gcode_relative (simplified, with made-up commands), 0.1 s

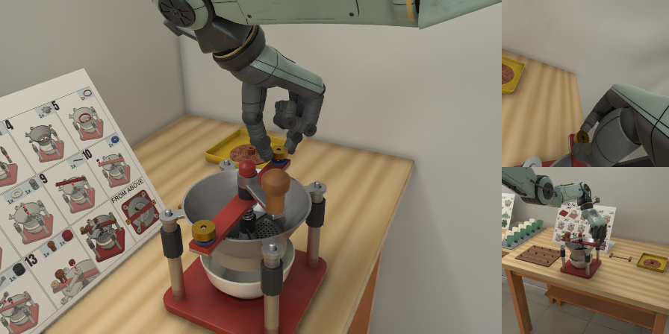R 705 -26 190, 0 0 -100, -38 -92 0, 10, tips 20 36 149, 21 75 150, 9 54 76, -14 51 67. Base. Camera 387 444 482, 54 -68 -50, -79 -61 -2

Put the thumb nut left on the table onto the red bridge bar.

G91 G1 X-0.7 Y-0.1 Z0.1 A-0.1 B0.2 C1.6 S10.3
M100 (thumb) 0.9 -1.4 0.1
